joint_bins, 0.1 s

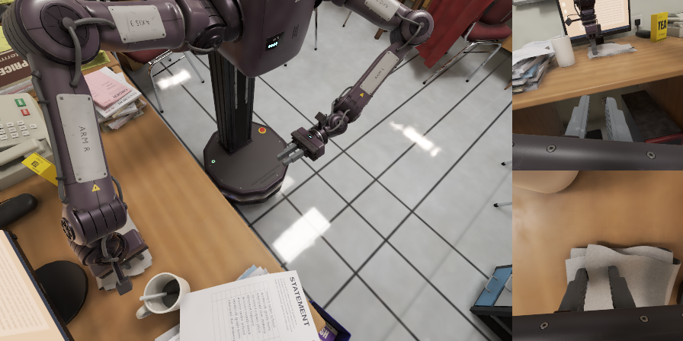R joints -24 117 -30 83 -36 28 -83, 326 -660 26, 0 -4 -100, 0 -100 4, 26. L joints 77 26 -126 103 24 17 -129, 359 -158 80, -9 -99 -14, -96 12 -26, 19. Torso joints 629. Camera 577 -499 712, -33 34 -88, 64 77 6

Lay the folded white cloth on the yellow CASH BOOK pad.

128 128 128 128 128 128 128 0 128 128 128 128 128 128 128 45 128
